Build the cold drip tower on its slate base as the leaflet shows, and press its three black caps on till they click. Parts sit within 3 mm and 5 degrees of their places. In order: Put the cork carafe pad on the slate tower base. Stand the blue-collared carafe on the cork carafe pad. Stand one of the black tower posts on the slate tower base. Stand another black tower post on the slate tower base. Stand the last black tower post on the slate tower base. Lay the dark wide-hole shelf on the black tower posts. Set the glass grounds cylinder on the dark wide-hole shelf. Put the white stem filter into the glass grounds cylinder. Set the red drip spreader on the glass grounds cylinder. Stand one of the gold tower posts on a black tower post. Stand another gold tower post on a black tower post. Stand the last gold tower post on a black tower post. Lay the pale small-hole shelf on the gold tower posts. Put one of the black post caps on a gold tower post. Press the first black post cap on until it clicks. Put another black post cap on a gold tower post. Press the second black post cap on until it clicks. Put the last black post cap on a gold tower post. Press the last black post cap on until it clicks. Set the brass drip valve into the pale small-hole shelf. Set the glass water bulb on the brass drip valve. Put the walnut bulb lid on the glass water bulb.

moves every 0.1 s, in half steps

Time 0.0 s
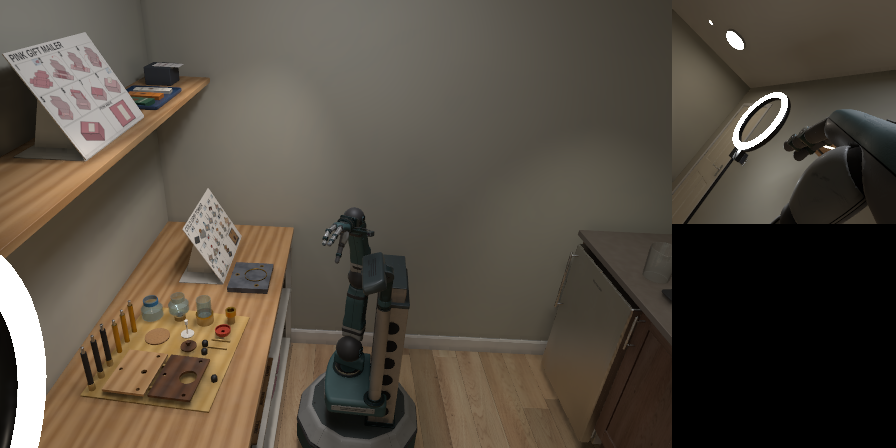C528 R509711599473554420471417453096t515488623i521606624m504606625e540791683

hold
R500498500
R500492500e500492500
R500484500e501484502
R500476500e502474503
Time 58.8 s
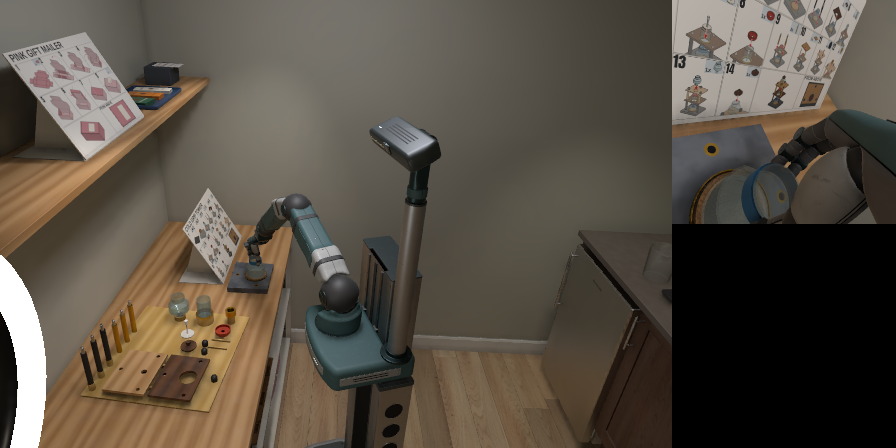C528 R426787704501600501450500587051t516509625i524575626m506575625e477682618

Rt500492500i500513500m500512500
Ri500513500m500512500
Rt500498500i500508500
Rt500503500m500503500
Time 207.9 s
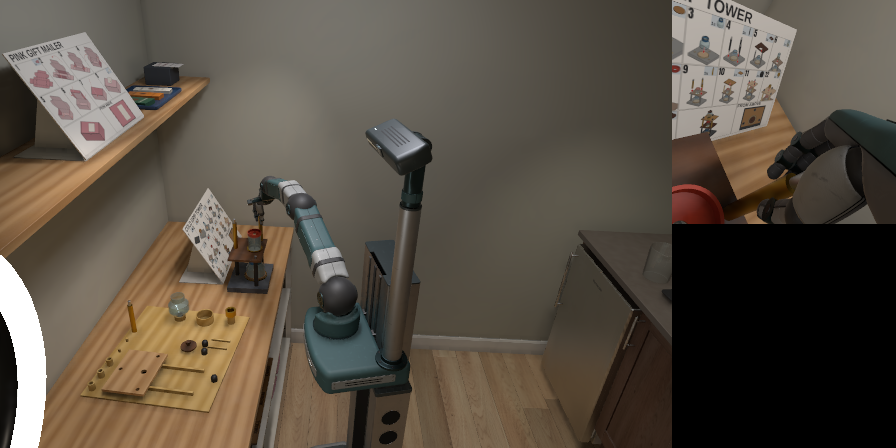C528 R431749722502600501457500590020t515529624i523563625m506564626e481681617

Rt500495500i500506500m500506500
Rm500501500
hold
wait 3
R500478500
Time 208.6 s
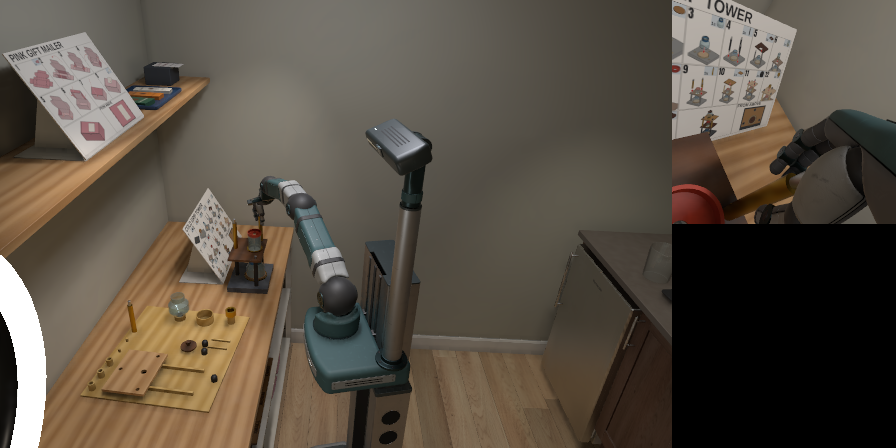C528 R431749722502600501457500590030t515524624i523569625m506569626e481681617

R500456500
R500438500
R499436496t500499500i500501500m500501500
R482440479500496500500
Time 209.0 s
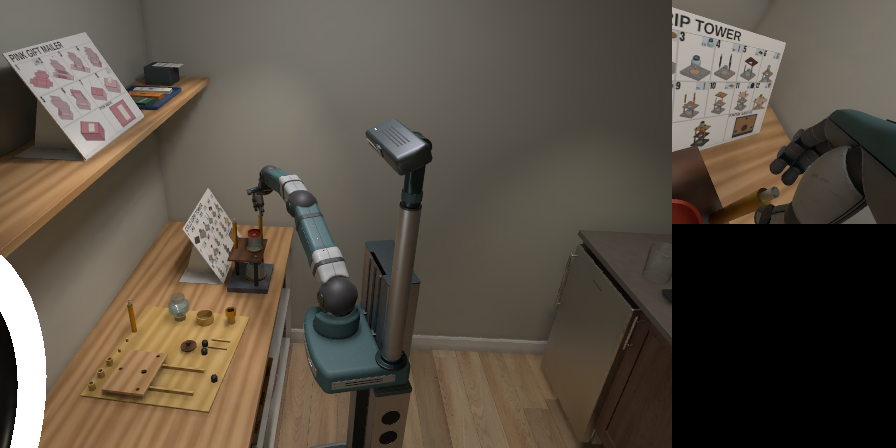C528 R430736721502600501456500590031t515524624i524569625m506570626e482678616

R463450458500492500500
R443458438500488500500
R434466425500486500500
R427470420500486500500
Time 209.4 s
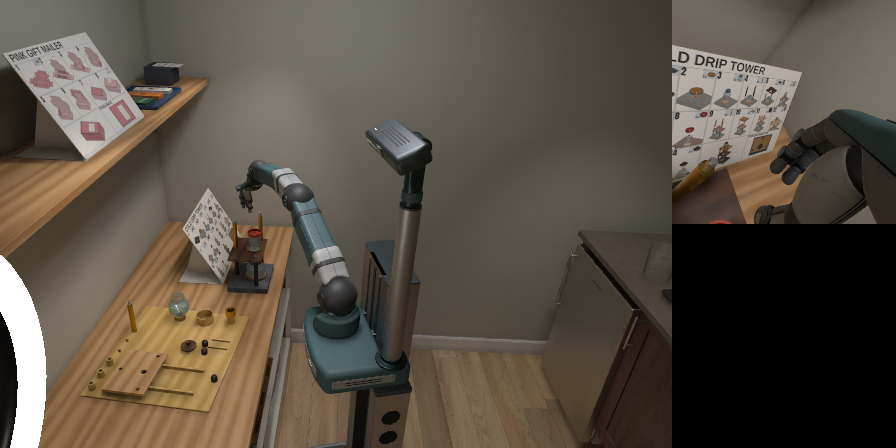C528 R418728708501600502448499586032t515523624i524570625m506570626e479669608

R426474418498486501500
R424482415498484501500
R424490415500484500500
R424500415500484500500
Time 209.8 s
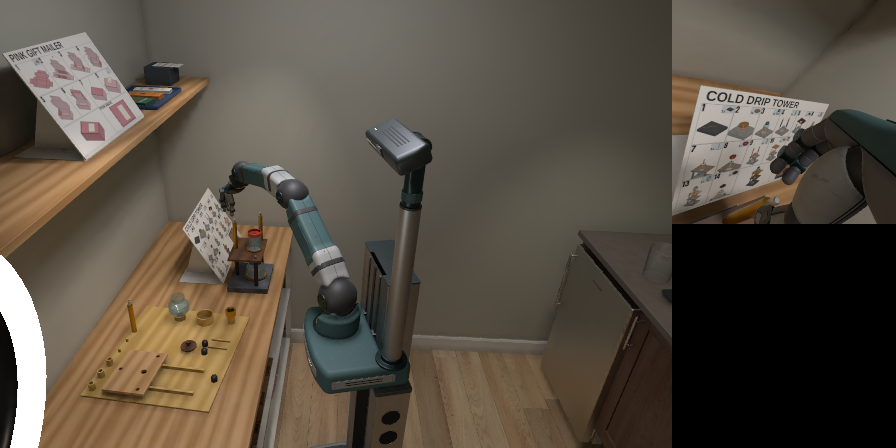C528 R402724690501600502439499579032t515523624i524570625m506570626e475661599

R422508416498484501500
R423520418497484500500
R425528416499482498500
R427536420500484500500
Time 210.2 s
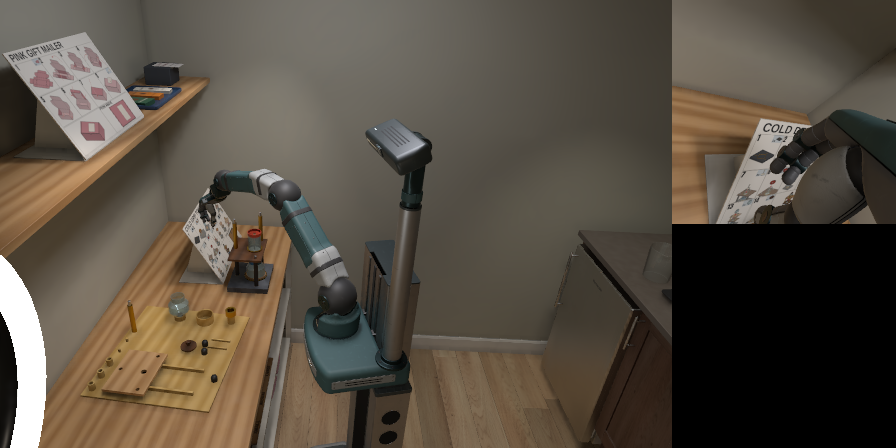C528 R387729673501600501429500571032t515523624i524570625m506570626e470659593

R427540420498484501500
R428544421498484501500
R428544421500484500500
R430544420500484500500
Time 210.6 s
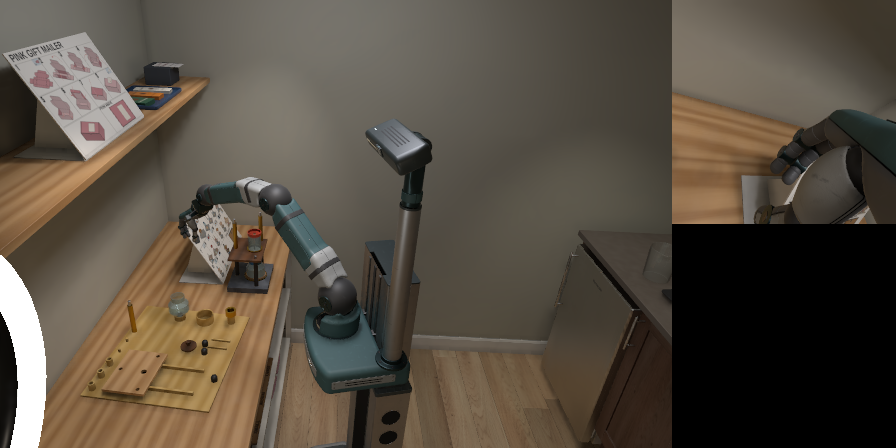C528 R374737659501600501423500563032t515523624i524570625m506570626e463661588

R430544420498484501500
R431544422498486501500
R428546421498484501500
R428544421500484500500
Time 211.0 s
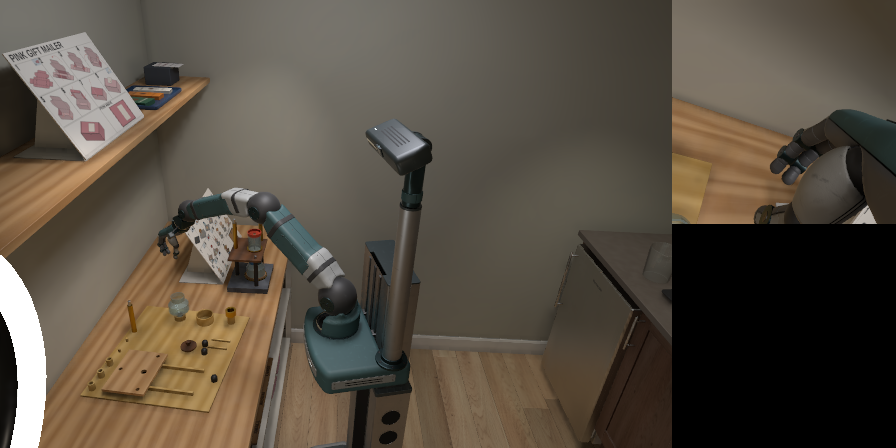C528 R357748641501600501415500553032t515523624i524570625m506570626e455666584

R431544422500484500500
R431546422498486501500
R431546422498486501500
R431548422500486503500
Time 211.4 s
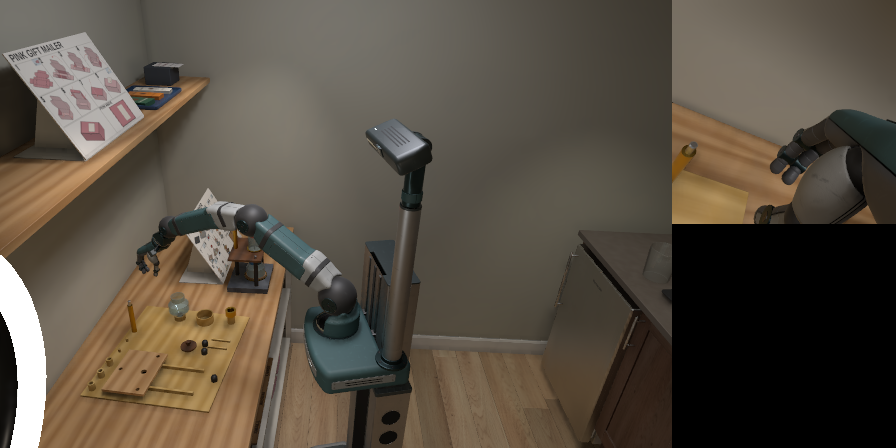C528 R343757625501600500410501543032t515523624i524570625m506570626e446675580

R432546423501486502500
R436546425500486500500
R445542436500490500500
R463540458498494501500
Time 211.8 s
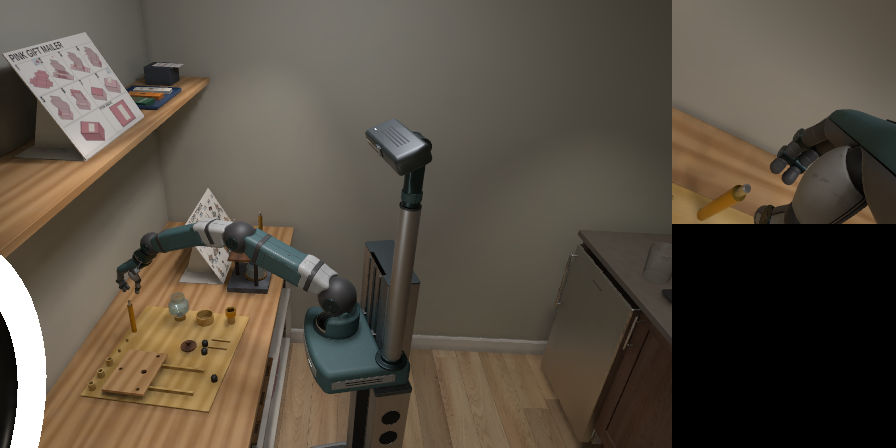C528 R330767611501600500406501535032t515523624i524570625m506570626e438687575

R482534479
R494522492
hold
hold
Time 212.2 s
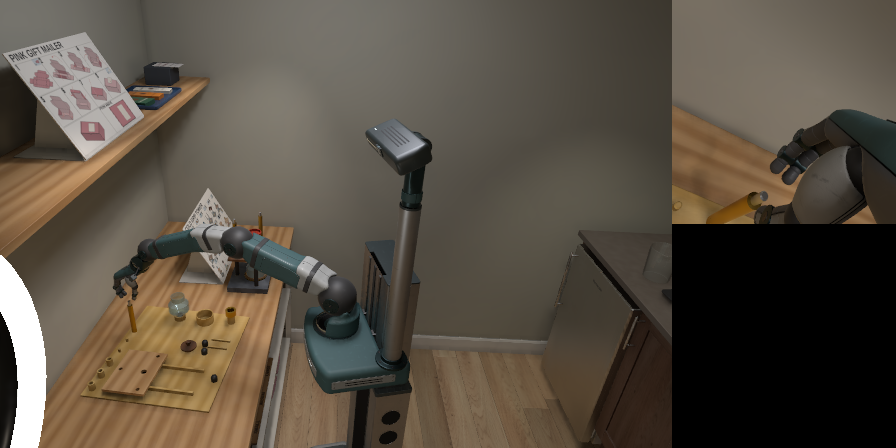C528 R329771609500600499406500535032t515523624i524570625m506570626e436692575

hold
R500514500500498500500
R500532500
R500542500501498502500
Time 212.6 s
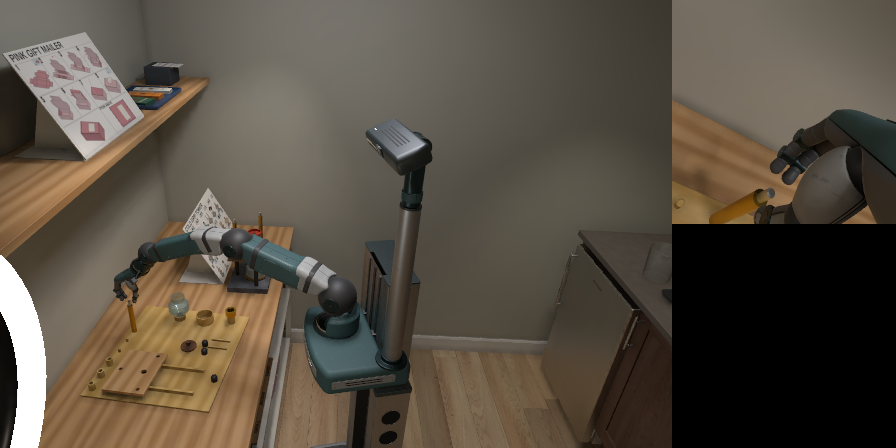C528 R329775609500600500406500534032t515523624i524570625m506570626e436693575

R500544500
R500542500500500500500
R500540500
R500534500
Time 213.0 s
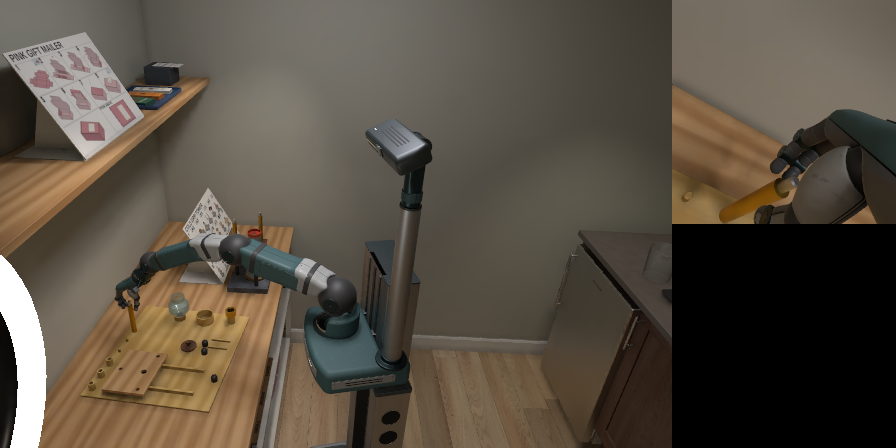C528 R329784609500600500406500534032t515523624i524570625m506570626e435698575

R501526502
R501516502
R500506500
hold
Rt501505500i500496500m500494500
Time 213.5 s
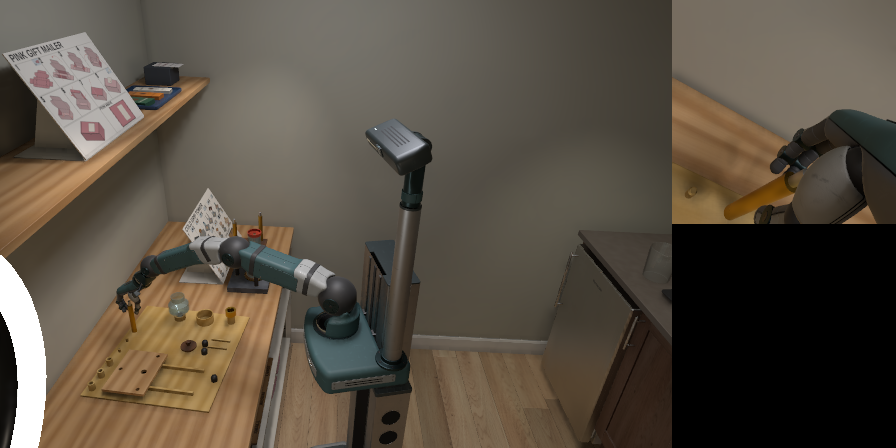C528 R329787610500600500406500534032t515523624i524570625m506570626e434701575

hold
Rt500505500i500496500m500494500
Rt500504500i500496500m500494500
Rt500504500i500496500m500494500
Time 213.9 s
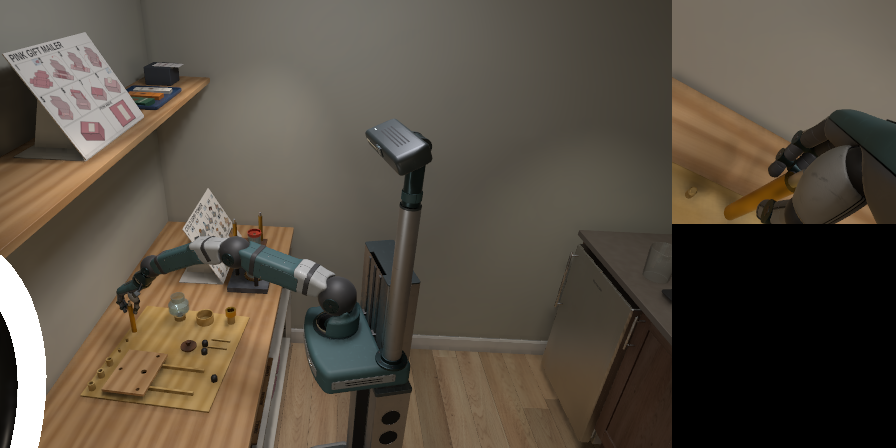C528 R329787609500600500406500534020t515529624i524565625m506563626e434701575

Rt500504500i500496500m500494499
Rt500504500i500495500m500494499
Rt500499500i500495500m500499500
Ri500495500
